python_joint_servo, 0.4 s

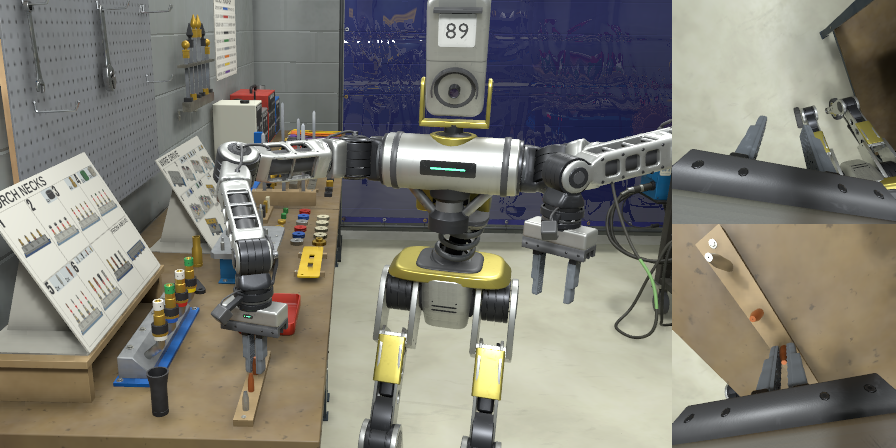R joints 95 43 -116 79 -82 69 37, 513 -278 30, 0 0 -100, -5 -100 0, 10. L joints 127 54 -121 119 -72 80 30, 375 223 183, 0 0 -100, -46 -89 0, 47. Torso joints 377. Base. Camera 1493 156 618, -92 -27 -29, -28 96 1
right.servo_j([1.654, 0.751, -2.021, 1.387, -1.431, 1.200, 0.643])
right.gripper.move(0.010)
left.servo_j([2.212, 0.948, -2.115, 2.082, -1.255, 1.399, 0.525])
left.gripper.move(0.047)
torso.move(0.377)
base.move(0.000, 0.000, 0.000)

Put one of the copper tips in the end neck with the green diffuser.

right.servo_j([1.728, 0.790, -1.999, 1.434, -1.412, 1.277, 0.644])
right.gripper.move(0.000)
left.servo_j([2.212, 0.948, -2.115, 2.083, -1.256, 1.399, 0.526])
